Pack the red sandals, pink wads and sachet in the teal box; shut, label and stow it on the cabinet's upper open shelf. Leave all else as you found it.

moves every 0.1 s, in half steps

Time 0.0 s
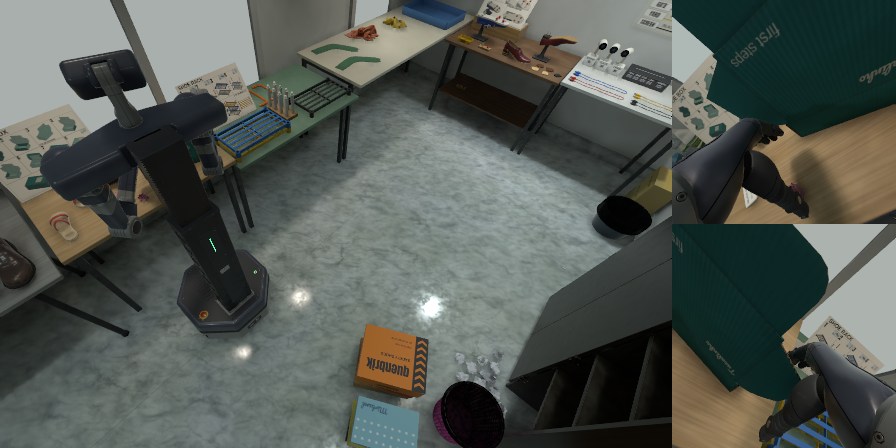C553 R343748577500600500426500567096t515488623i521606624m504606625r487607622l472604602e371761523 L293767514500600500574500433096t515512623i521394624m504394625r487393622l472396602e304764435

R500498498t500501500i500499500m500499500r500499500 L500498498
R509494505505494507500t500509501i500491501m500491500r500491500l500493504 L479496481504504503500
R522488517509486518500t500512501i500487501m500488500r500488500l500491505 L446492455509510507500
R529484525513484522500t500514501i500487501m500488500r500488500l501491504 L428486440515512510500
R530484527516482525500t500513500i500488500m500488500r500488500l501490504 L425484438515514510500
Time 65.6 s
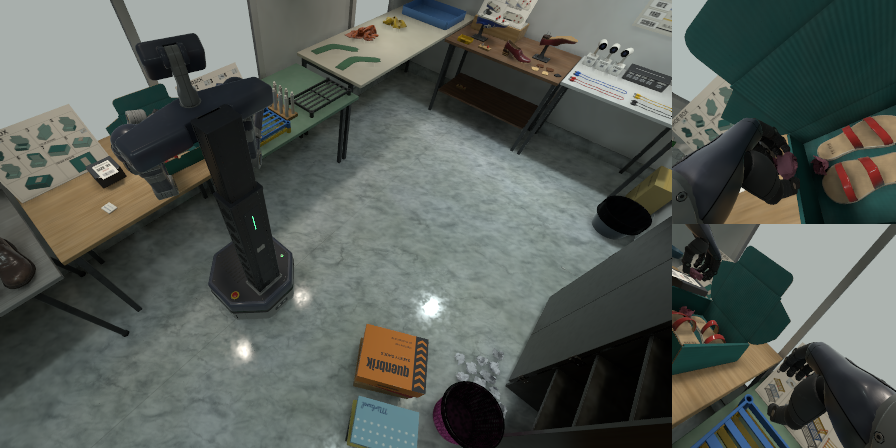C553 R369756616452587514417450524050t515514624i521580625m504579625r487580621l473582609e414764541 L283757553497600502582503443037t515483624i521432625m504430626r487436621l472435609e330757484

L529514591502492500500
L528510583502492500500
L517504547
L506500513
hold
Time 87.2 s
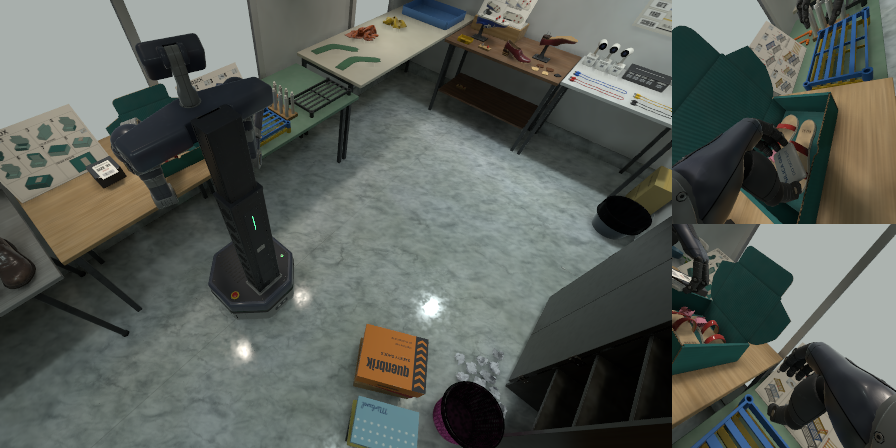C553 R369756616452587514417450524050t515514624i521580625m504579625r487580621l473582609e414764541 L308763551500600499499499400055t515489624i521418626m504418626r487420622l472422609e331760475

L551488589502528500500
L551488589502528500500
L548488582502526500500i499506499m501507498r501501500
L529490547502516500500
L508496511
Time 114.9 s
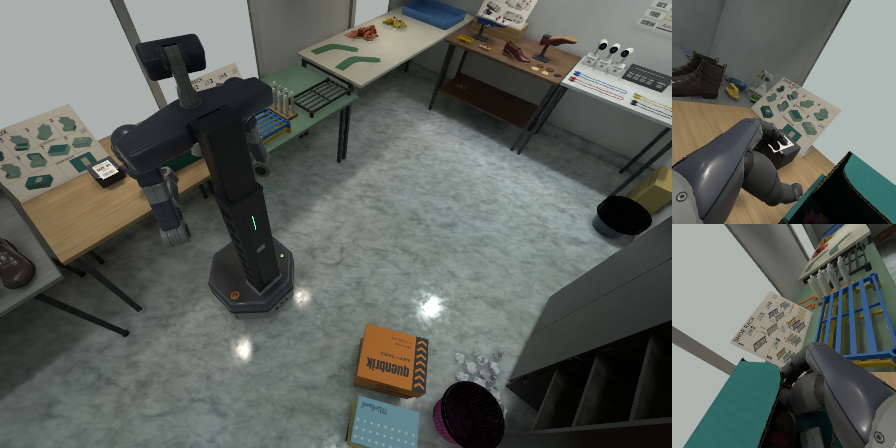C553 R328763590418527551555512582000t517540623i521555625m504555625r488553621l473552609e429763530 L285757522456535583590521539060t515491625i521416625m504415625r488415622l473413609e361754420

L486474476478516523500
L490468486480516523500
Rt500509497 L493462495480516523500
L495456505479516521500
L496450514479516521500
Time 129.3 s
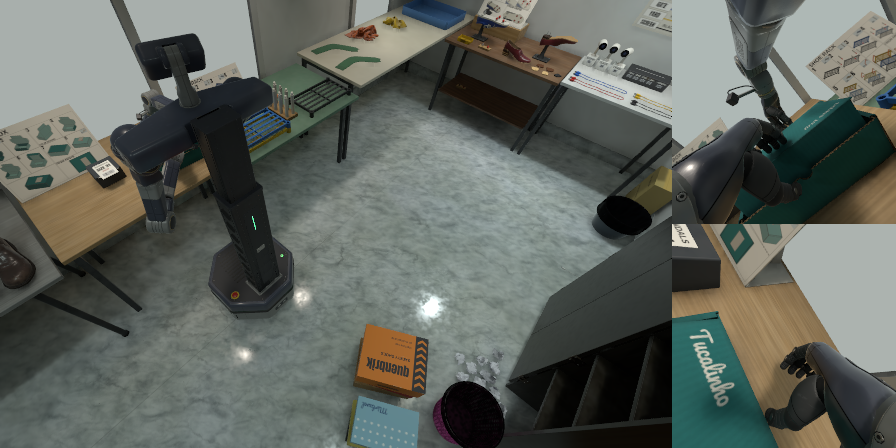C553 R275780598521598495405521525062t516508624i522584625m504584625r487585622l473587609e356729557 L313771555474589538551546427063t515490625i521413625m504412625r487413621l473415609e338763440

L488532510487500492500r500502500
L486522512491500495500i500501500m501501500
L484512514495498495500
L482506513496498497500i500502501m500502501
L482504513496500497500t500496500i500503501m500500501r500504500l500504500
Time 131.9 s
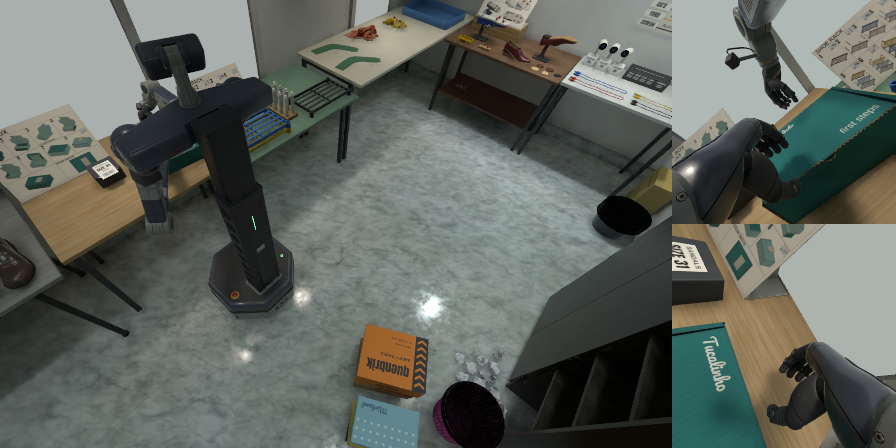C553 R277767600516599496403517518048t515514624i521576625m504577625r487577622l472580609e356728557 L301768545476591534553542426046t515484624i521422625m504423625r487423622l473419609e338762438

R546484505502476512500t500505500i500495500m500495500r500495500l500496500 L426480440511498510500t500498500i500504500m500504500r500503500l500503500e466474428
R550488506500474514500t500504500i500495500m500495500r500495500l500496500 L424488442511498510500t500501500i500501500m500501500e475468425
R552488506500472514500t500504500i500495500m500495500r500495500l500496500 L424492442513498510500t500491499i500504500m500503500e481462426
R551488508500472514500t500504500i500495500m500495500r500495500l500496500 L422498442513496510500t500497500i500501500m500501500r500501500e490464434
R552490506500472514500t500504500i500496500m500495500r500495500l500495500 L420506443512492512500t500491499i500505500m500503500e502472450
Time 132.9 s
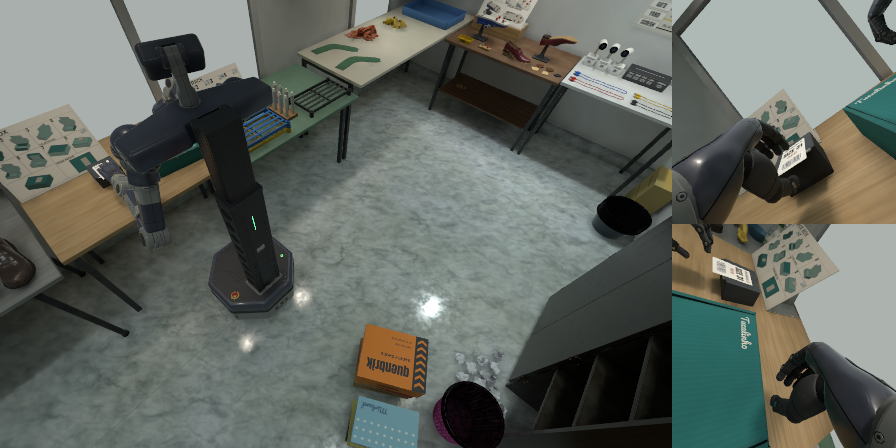C553 R293763602500600500401500487020t515526624i521561625m504560625r487561622l473565609e366741556 L256773516450573547553568450040t515481624i521426625m504426625r487425622l473423609e343754417

Rt500505500i500495500m500495500r500495500l500494500 L479510489503494505500
R502498498500498500500t500505500i500495500m500495500r500495500l500494500 L498500498
Rt500505500i500495500m500495500r500494500l500494500
Rt500505500i500495500m500495500r500494500l500494500
Rt500505500i500495500m500495500l500494500
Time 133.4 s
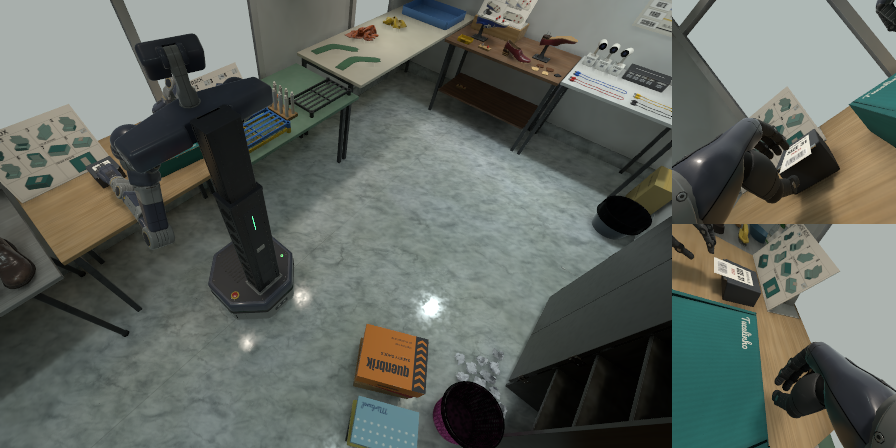C553 R293763602500600500401500486004t516534624i521553626m504553625r487552622l472556610e366741556 L255773515449572546553569451040t515481624i521426625m504426625r487425622l473423609e345755419

R504500501t500505500m500497500
Rt499505500 L504498503
R504500501t499505500
Rt500505500
Rt501506498i500496498m500498499
Rt502519492i499489495m500495497
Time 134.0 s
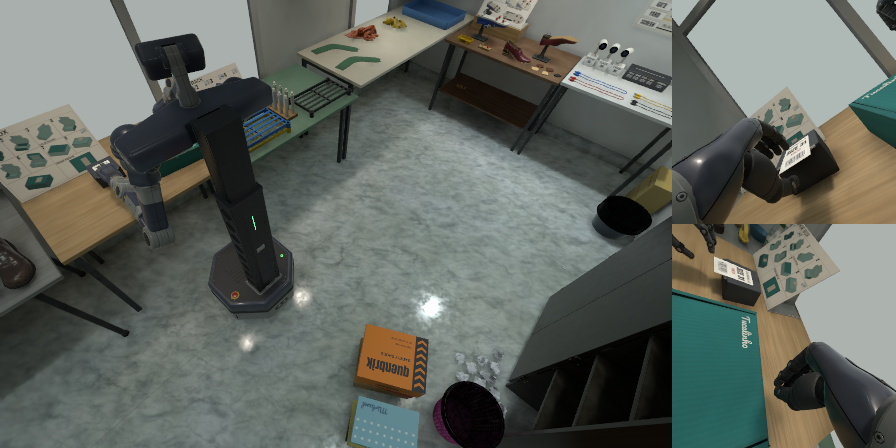C553 R293763602500600500401500486000t515541625i521551626m504550625r487551622l473553609e366741556 L255773516449572546553569451040t515481624i521426625m504426625r487425622l473423609e345756419

Rt504532483i498482491m501491495
Rt506537478i498478489m501490495 L497504504t500499500r500502500l500503500
L478520515t500493499i500504499m500502499
Rm500490494 L460530524500498500500t500499500i500501500m500501500r500502500
Rt506532480 L459522530t500492499i500504500m500503500
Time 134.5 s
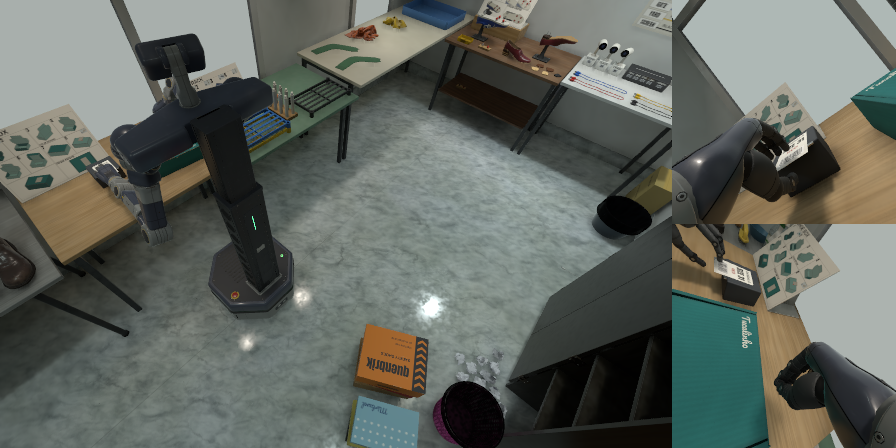C553 R293763602500600500401500486000t515547622i521552626m507549625r487551622l473553609e366741556 L249778520449572546554569452035t515477624i521428625m504427625r488427622l473425609e342758424

Ri498476488 L469510528t500501500i500499500m500499500
L488502514t500493499i500504499m500502499
L500498502t500504501i500499500m500501500
Lm500501501
hold
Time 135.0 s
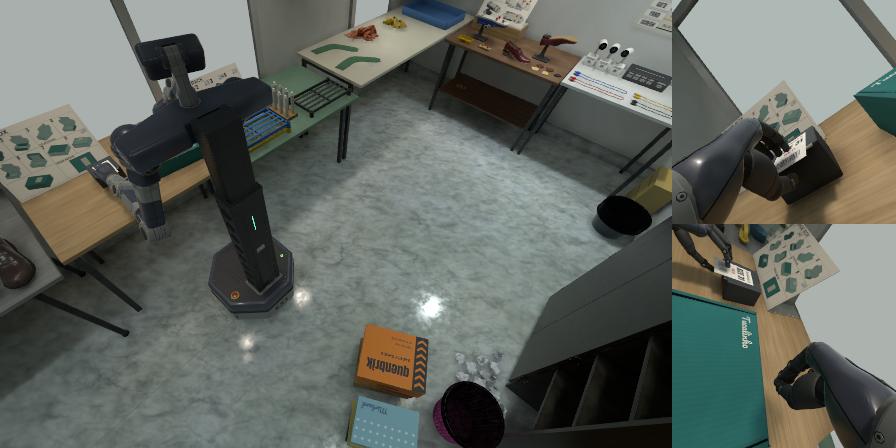C553 R294763602500600500401500486000t516547622i521552626m508549625r487551622l473553609e366741556 L246778522448572546554569452034t515477624i521428625m504428625r488428622l473425609e338759428

Lt500495500i500505500m500505500r500506500l500506500
Lt500488500i500511500m500512500r500512500l500512500
Lt500488500i500511500m500512500r500512500l500512500
Lt500498500i500503500m500501500r500505500l500505500
Lt500495498i500502499m500501499r500504500l500504500
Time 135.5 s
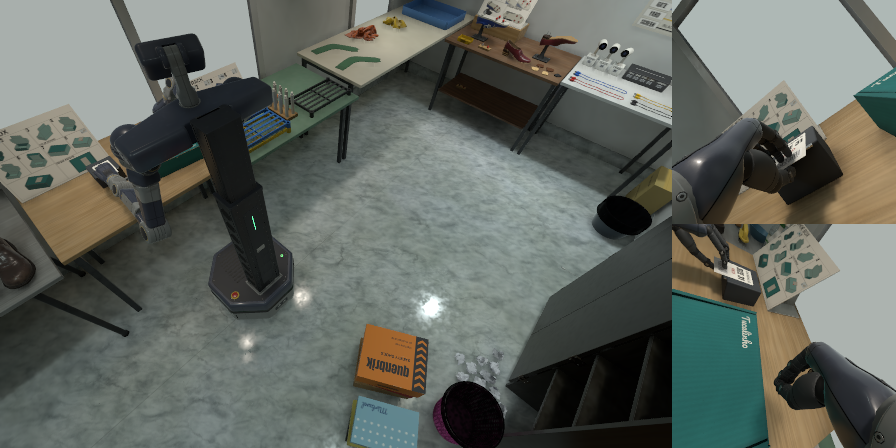C553 R293763602500600500401500486000t516547622i521552626m508549625r487551622l473553609e366741556 L246779522448572546554569452014t515468624i521438625m504438625r487440622l473437609e338759428

Lt500497500i500504500m500503500
Lt500497500i500502500m500503500
Lt501494498i500503499m500503499
Lt500496498i500501499m500502499r500502500l500502500
Lt500497499
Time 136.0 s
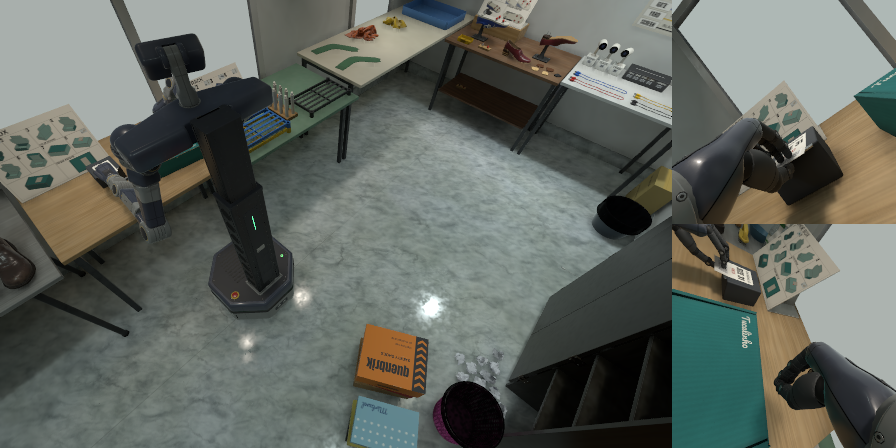C553 R293763602500600500401500486000t516547622i521552626m508549625r487551622l473553609e366741556 L246778523448572546554569452006t515462623i521441624m504440625r487443622l473441609e338759428

Lt500497500i500503500m500504499r500503500l500503500
Lt501496499i500504499
Lt501494498r500502499
Lt501494498i499504499m501505498r500503499l500501500
hold
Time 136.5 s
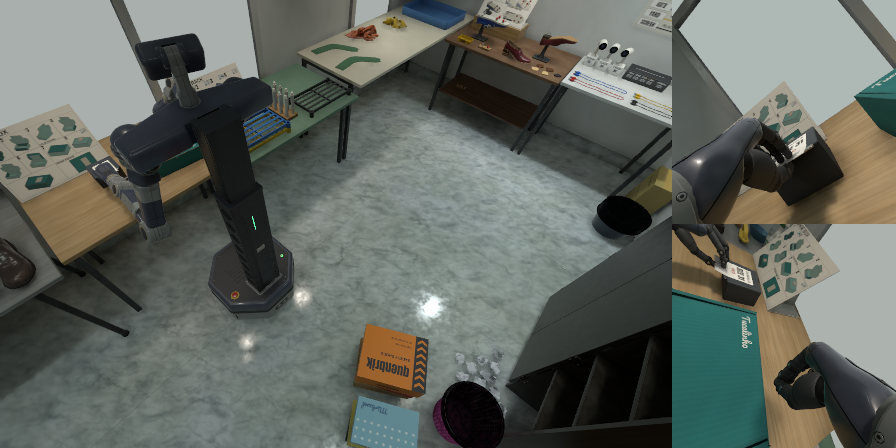C553 R293763602500600500401500486000t516547622i521552626m508549625r487551622l473553609e366741556 L246778523448572546553570452004t515460622i521442624m504440626r487444622l473444609e338759428

hold
Lt501494498i500505498m500505498r501504499
L500496500t501493498
L495478503t501492498i500505498m500505498r501504498
R502498500500496500500 L491458509
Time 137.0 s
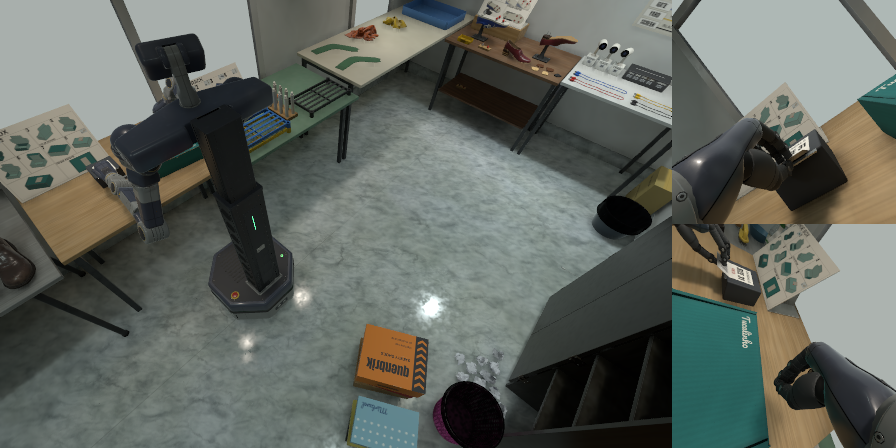C553 R294763602500600500401500486000t516547622i521552626m508549625r487551622l473553609e366741556 L245776523448572546554569452000t516458622i521445624m504444624r488446622l473444609e336759428

R503492505499484504500 L494444513i500504499r500502499l500501500
R507486509501474508500 L504434517
R509484509501470508500 L517430523i500505499m500502500r500499500l500501500
R511484508501468508500 L530436527502502502500t500495498l500501500
R509484507500468510500 L552452532503506505500
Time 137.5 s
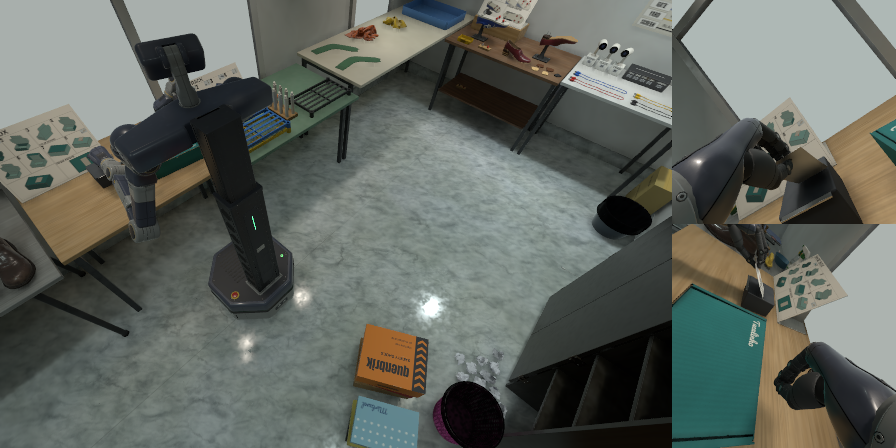C553 R295760604493600500408494460000t516547622i521552626m508549625r487551622l473553609e365737562 L248758529448571547553570452000t516457622i521446624m504445625r488447621l473445609e329757427

R509486509500468510500 L572470533505508505500t501494498i499505498m500503499l500501500e531510511
R511486510501468508500 L585482537505510505500t501493498
R511484508501470508500 L590488544505512505500
R509484509501470508500 L590492548507510505500l499501500
R509486509499472506500 L585494551507508505500
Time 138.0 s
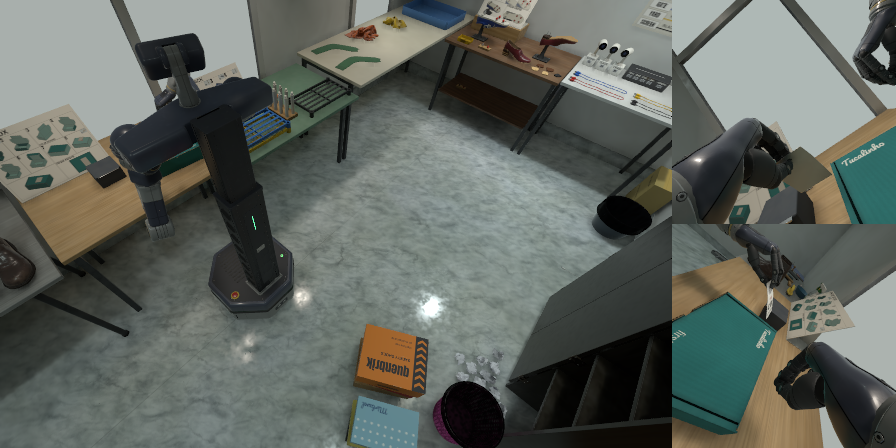C553 R296756607485599498425487435000t516547622i521552626m508549625r487551622l473553609e364731569 L272754541449566556545575452000t515457623i520446624m504445625r488447621l472447609e341760431

R506490503499484504500 L580494557505508505500i500506498l500501500
L577494562503506505500
L573492568503502505500
L566492571503500505500t501492497
L563492574504498503500
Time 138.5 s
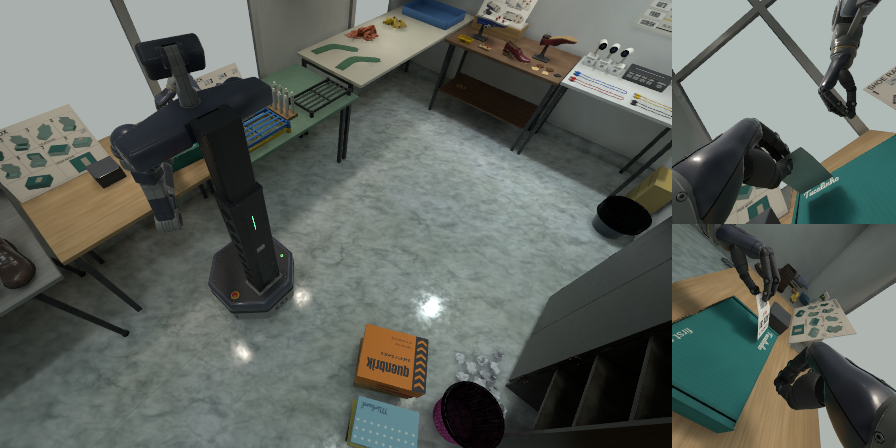C553 R297755607484599497428486432000t516547622i521552626m508549625r487551622l473553609e364729571 L291752560448561559540579454000t515457623i520446624m504445625r488447621l473447609e345763442

L563494578504498503500
L563496578504498503500
L555496565504498503500
L531496533
hold
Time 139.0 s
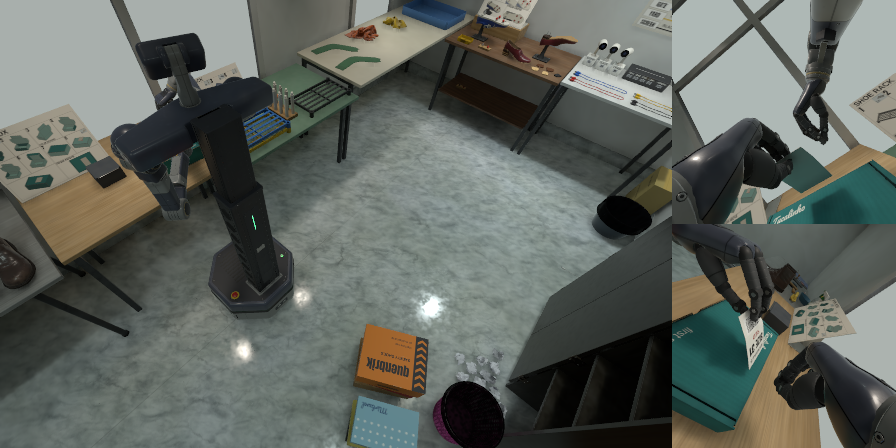C553 R297755608484599497428486432000t516547622i521552626m508549625r487551622l473553609e364729571 L304751576446559560540581457000t515457623i520446624m504445625r488447621l473447609e348764458

L501500496
hold
hold
hold
L500500498
L499500496
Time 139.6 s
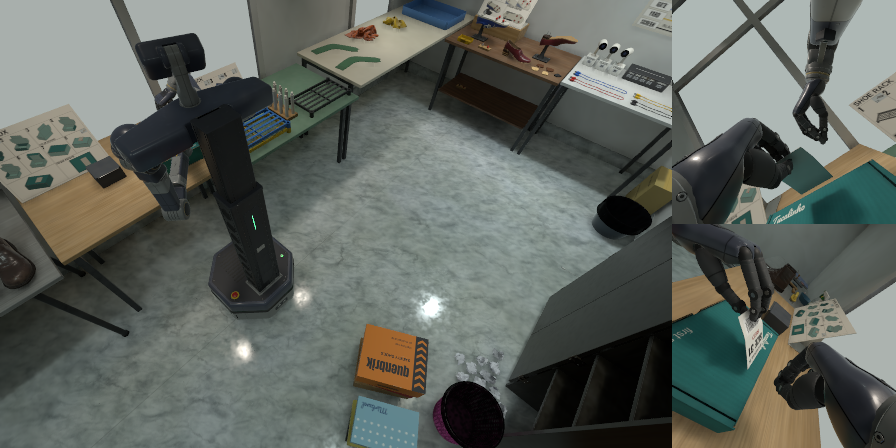C553 R297755607484599497428486432000t516547622i521552626m508549625r487551622l473553609e364729571 L304751576446559560540581456000t515457623i520446624m504445625r488447621l473447609e348764458

hold
hold
hold
L507518497
L513538494500498502500
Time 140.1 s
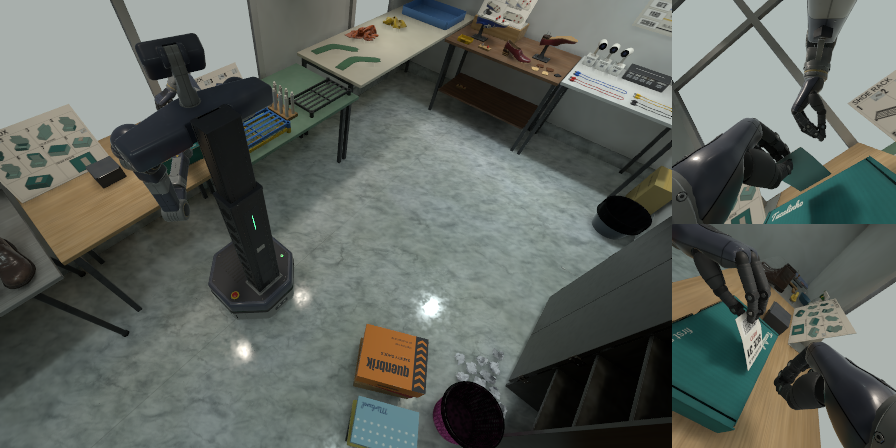C553 R297755607484599497428486432000t516547622i521552626m508549625r487551622l473553609e364729571 L304754575446559560540581456000t515457623i520446624m504445625r488447621l473447609e347764457

L516546486
R501502492500500498500 L515546480
R501520464501502492500 L517544480
R502540432502504486500 L517544480
R504546418504504484500 L517542480
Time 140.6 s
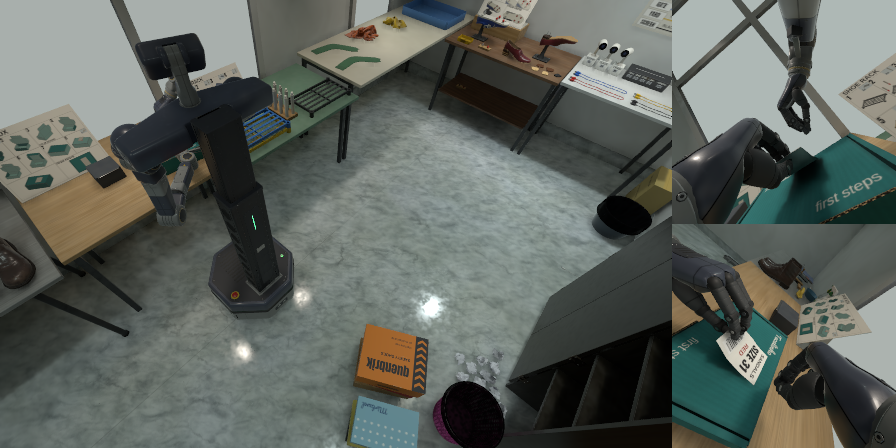C553 R297761598492600498426493433000t516547622i521552626m508549625r487551622l473553609e365734566 L309767571445558560539581457000t515457623i520446624m504445625r488447621l473447609e345764450

R506544420504504484500 L517538482
R507542438502504488500 L510522489
R506540458501502492500
R506538477
R503534490500500498500 L502500498
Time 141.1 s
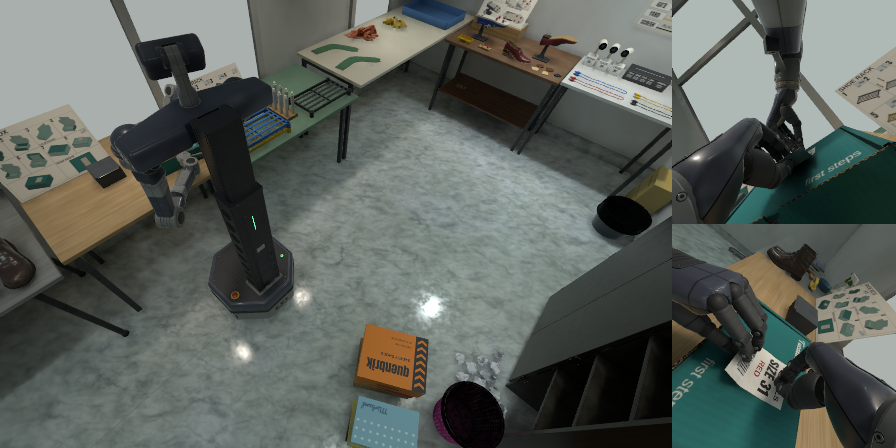C553 R299773585500600500424500435000t516547622i521552626m508549625r487551622l473553609e369744556 L310771569445559560539581457000t516457623i520446624m504445625r488447621l473447609e344764448

R502520498
hold
hold
Lt500494498i500505498m500501500
Lt500498499i500502499
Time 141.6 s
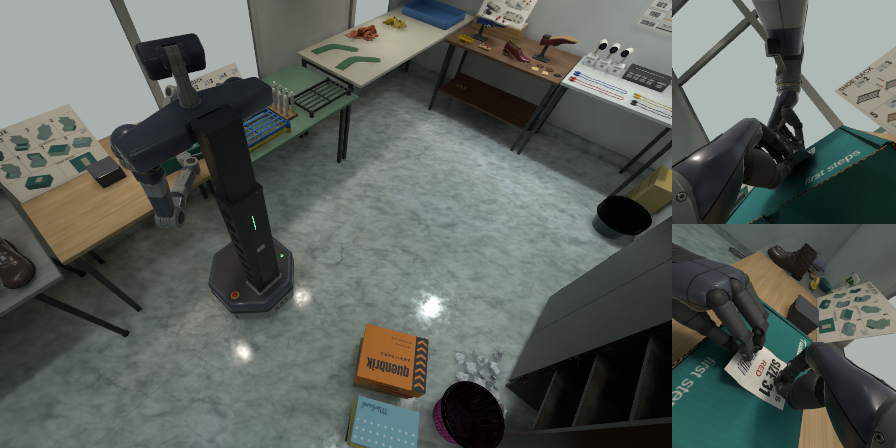C553 R298773585500600500424500435000t516546622i521551626m508549625r487551622l473553609e369744556 L310771569445559560539581457000t515457623i521446624m504445625r488447621l473447609e344764448

Lt500501500i500499500m500499500r500499500l500499500
Lt500502500i500498500m500498500r500497500l500497500
Lt500503500i500496500m500496500r500496500l500496500
Lt500505500i500495500m500495500r500495500l500495500
Li500497500
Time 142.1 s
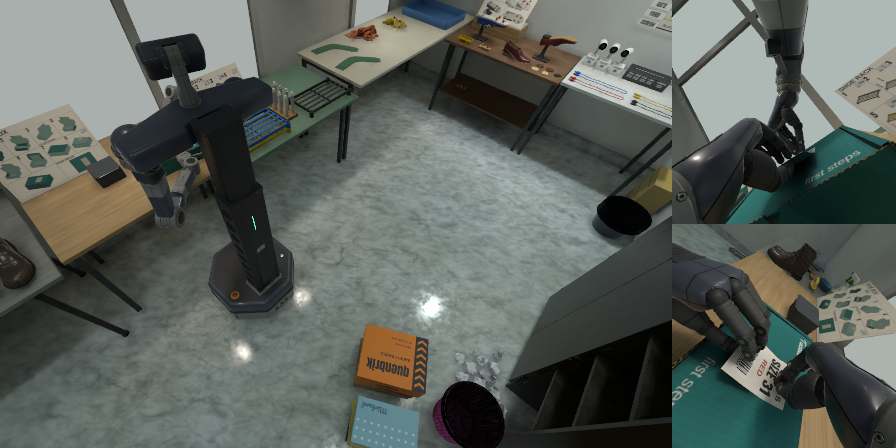C553 R298773585500600500424500435000t516546622i521551626m508549625r487551622l473553609e369744556 L310771569445559560539581457006t515462623i521441624m504441625r488442620l473442609e344764448

Lt500503500
R504506499 Lt500502500
R509490497
R513474492
R521474479
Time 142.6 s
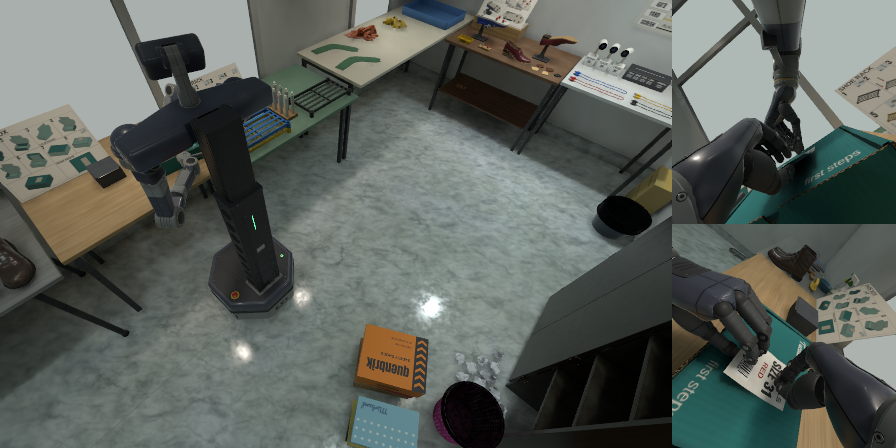C553 R300770584500600500424500435000t516547622i521552626m508549625r487551622l473553609e369744555 L310771569445559559539581457009t515465623i521441624m504439625r488441621l473441609e344764448

R529494468
R520518477 Lt500499500
R508534489e508512485 L502498498
R501526496 L508500489
R500512500 L515496478
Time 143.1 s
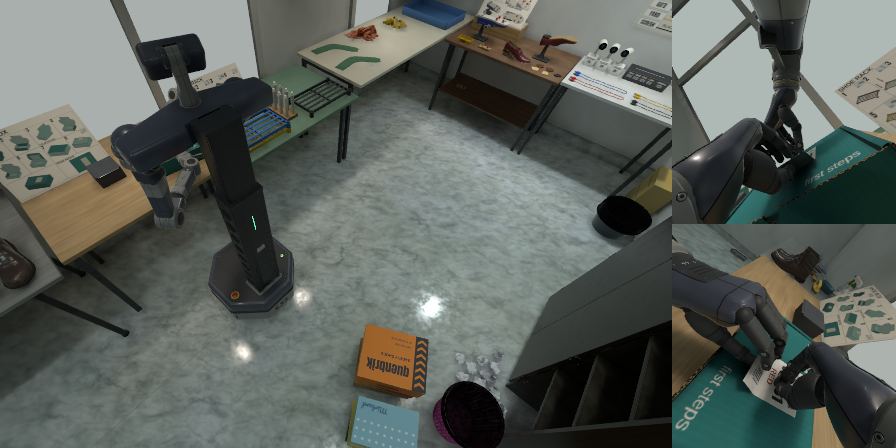C553 R304774580500600500424500435000t516546622i521551626m508549624r487551622l473553609e372748551 L312771567445559560539581457009t516464623i521441624m504439625r488441621l473441609e344764447

Ri497477488 L518496474t500501500i500499500m500499500r500498501l500494500
L514498472t500503501i500498501r500497501e481496477
L510496459t500503501i500498501m500499500
L504494446t500503501i500498501
L492492436r500499500
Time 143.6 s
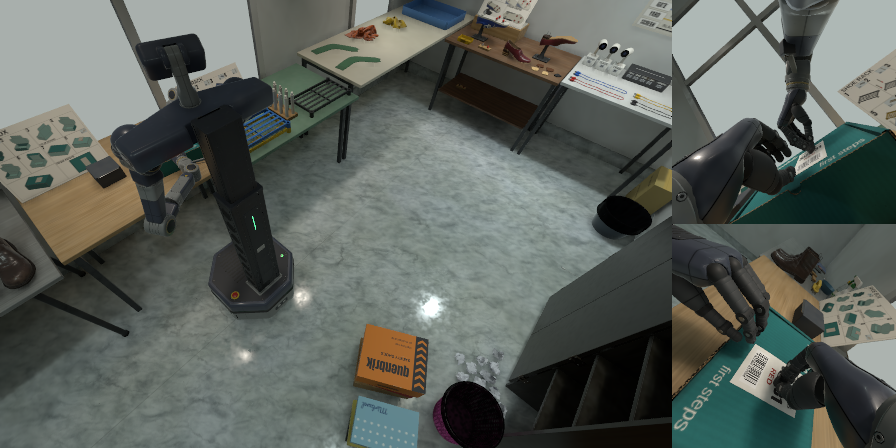C553 R303774580500600500424500435000t516546622i522551626m508549624r487551622l473553609e372748551 L314769556445558560539581457014t515467624i521438625m504438625r488438621l473435609e338762438

R504508501 L480490432
R504490499 L466484434
R509470493 L458478441
R527468470 L473484464
R546486448 L494494487
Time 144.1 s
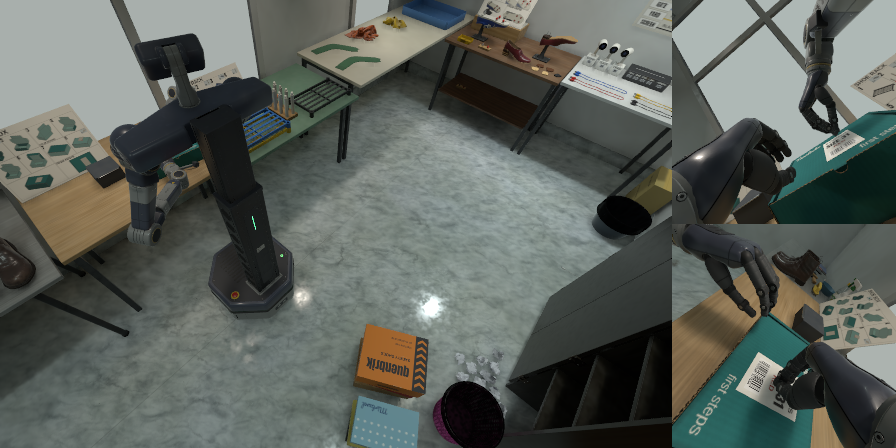C553 R307769575500600500424500435000t516547622i522551626m508549624r487551622l473553609e373749549 L306766542445559560540581457015t515468624i521438625m504438625r488437621l473435609e332755422

R538518461
R518536489
R504504501
R500464500
R502466498
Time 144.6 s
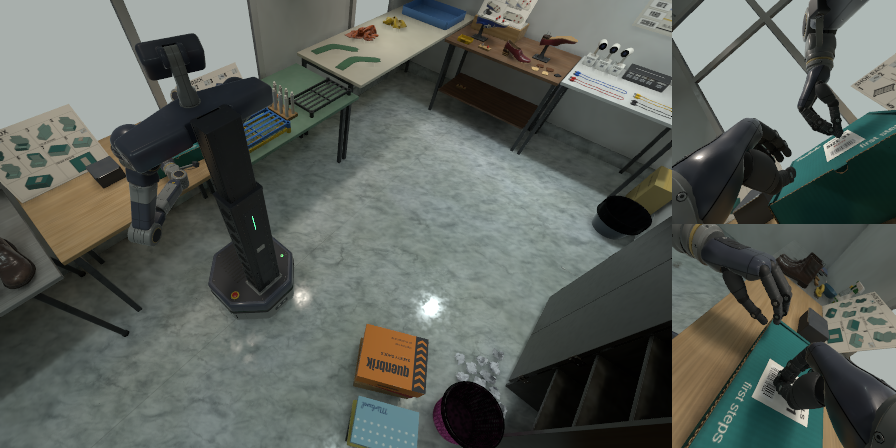C553 R311770572500600500424500435000t516547622i522551626m508549624r487551622l473553609e377753546 L306766542445559559539581457015t515468624i521438625m504438625r488437621l473435609e332755422

R504488499
hold
hold
hold
hold
R507494491497514506500t503526486i497483492m497494496r500505501l499505501 L495500493510498489500t500509500i500492500m500491500r500491500l500492500
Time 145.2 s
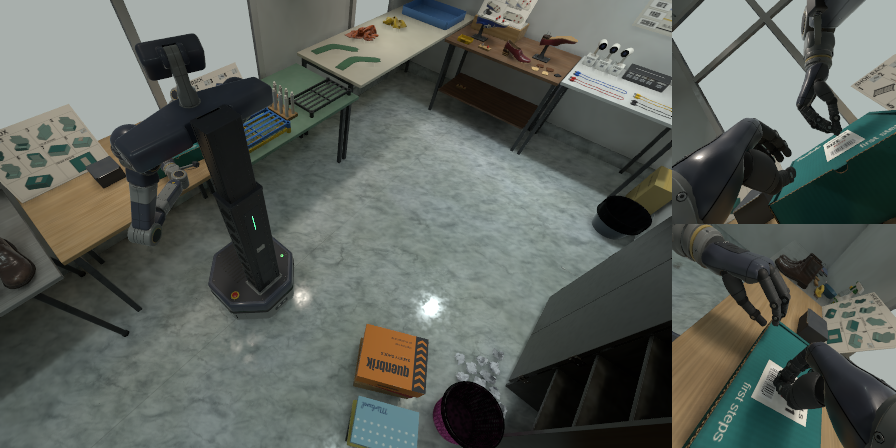C553 R311768572500600500423500436000t516547622i522551626m507549624r487551622l472553610e377752546 L306766542446559560541581458016t515468624i521438625m504438625r488437621l473435609e332755422

R512490486496528512500t500495502i500510502m498513503r499522504l496521502 L490498488519494479500t500517500i500483500m500484500r500486500l499484500
R513490482496532512500t500458505i501540502m500542504r499543503l497541498 L488496488522494475500t500524500i500477500m500482501r500480500l498477500
R511488481496532512500t499446503i499550499m499551502r500543499l500541493 L487498490522494475500t500526500i500475500m500480501r500476500l500480498
R511488481496532512500t500451497i498538496m499537498r501528497l502523494 L483498489522494475500t500526499i500477500m500473500r500477501l501482494
R513488484496532512500i498518495m498519496r501515496l503512494 L483498489520494475500t500519498i500484499m500476499r500479500l501488495
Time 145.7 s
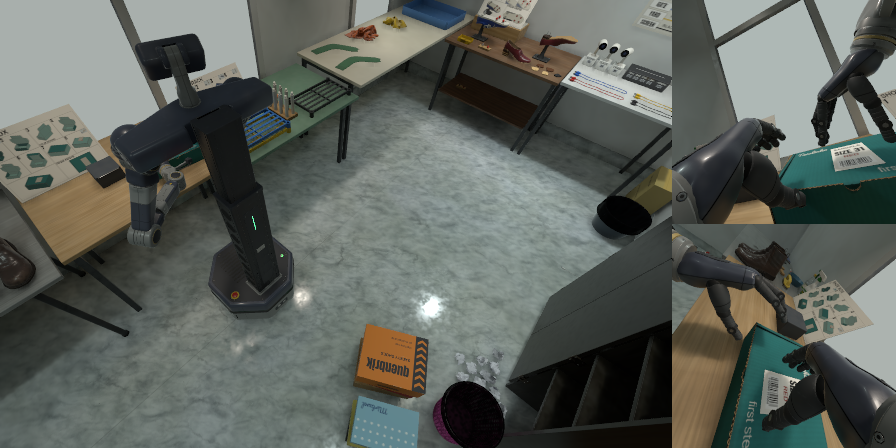C553 R313765567488599498408488463092t515494625i521600626m504601627r487601623l470599605e387759539 L302765539456557569562575477089t515506624i521400626m504403626r488403623l473405607e333754419

R515488484496532512500 L485498490520494475500i500490498
R515488482496532514500r500504499 L488498488522494475500l499493497e497496493
R513488482496532514500t500499500 L488498488522494475500m500499500l499495497
R513490482498532512500 L489500490522494475500t500501500
R513490482498532512500 L487500490522494475500
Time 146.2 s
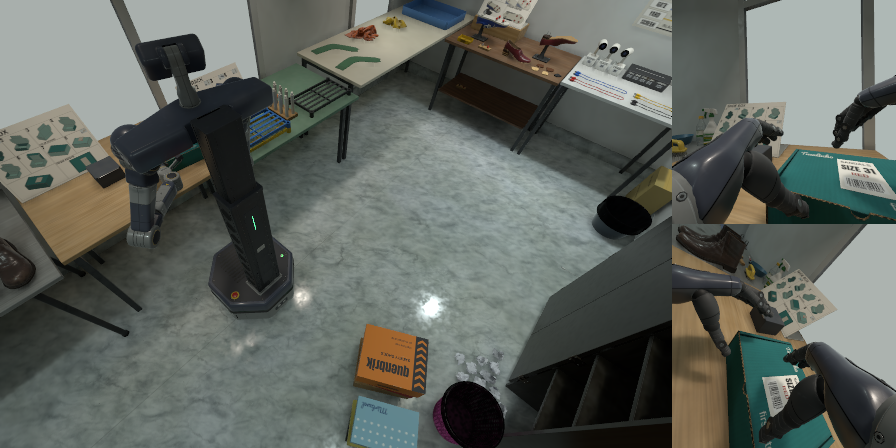C553 R316762563476597501403476493096t515487623i521601626m504606625r487607622l472604602e403763532 L298765537466551579580560495096t515512623i521394624m504393625r488394622l472396602e333753417

R515488482496532512500 L488500488520494475500
R515488482496532512500 L486498488520494477500
R513488480496532512500 L484498487522494477500
R513490480496532514500 L484498487522494475500
R513490482496532514500 L485498490520494475500
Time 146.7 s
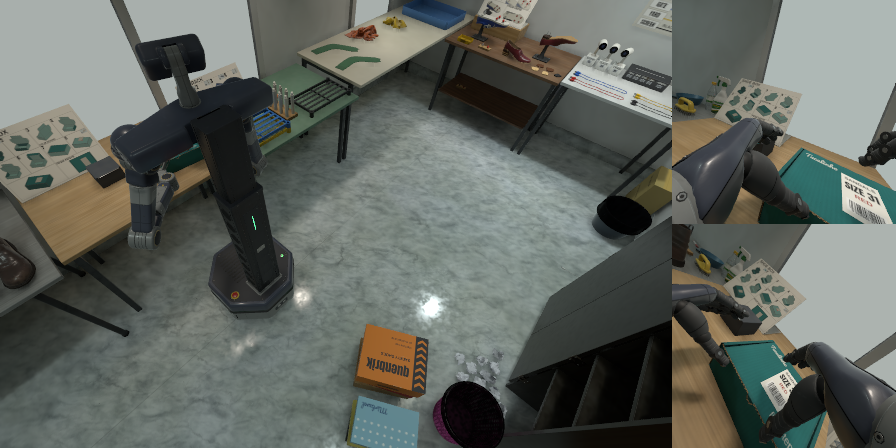C553 R319759558466594507410465524096t515488623i521601626m504606625r487607622l472604602e420764531 L293764534473542587592538510096t515512623i521394624m504394625r488394622l472396602e335752415

R512490486496530514500 L487498490520494475500
R512492488496530516500 L487500490520494477500e501496494
R511494492495530517500 L491500495512496486500
R513496496495528517500
R514498502495526519500 L502498498
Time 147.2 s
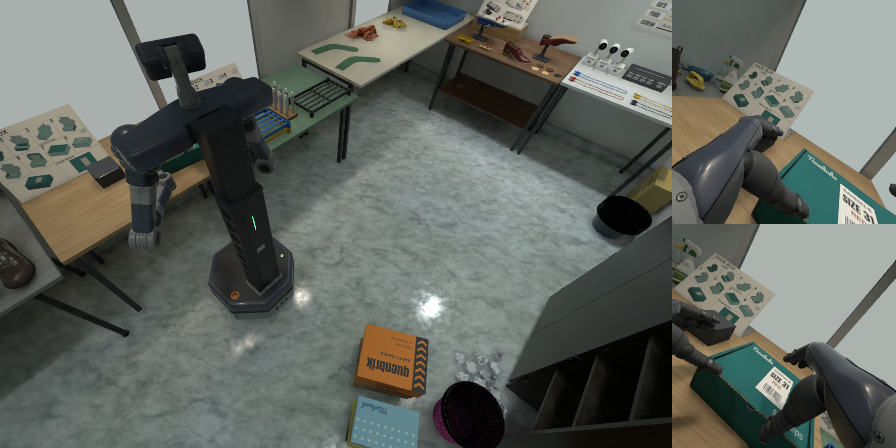C553 R321757556455588514424455547096t515488623i521601626m504606625r487607622l472604602e432762534 L291764533475536590596523517096t515512623i521394624m504394625r488394622l472396602e336752414

R515498506495524521500
R515500510494524523500e538488514
R516502515494524525500
R513504518494522525500
R513506520494522525500
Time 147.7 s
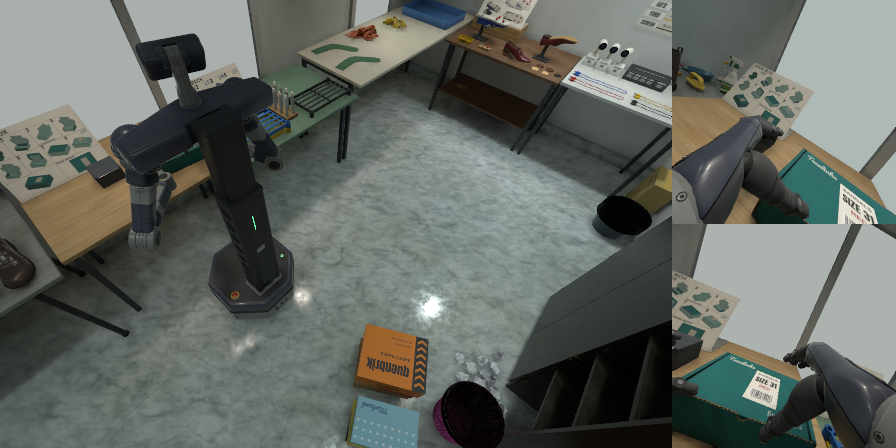C553 R325757560439576522452442566096t515488623i521601626m504606625r487607622l472604602e443759536 L291764532475536590596524517096t515512623i521394624m504394625r488394622l472396602e336752414

R515506519492522525500
R518506517490520527500
R518506517488518526500
R517506519488518526500
R519508519486518524500
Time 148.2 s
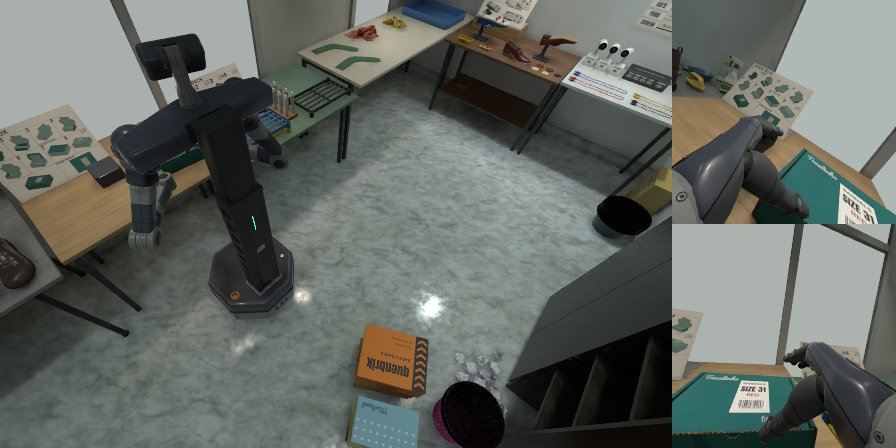C553 R329758566426562528480441578096t515488623i521601626m504606625r487607622l472604602e449756535 L291764532475536590596524517096t515512623i521394624m504394625r488394622l472396602e336752414

R521510521482518524500
R523512522480516523500
R525512520480516523500
R525512520480516525500
R524514518480514525500
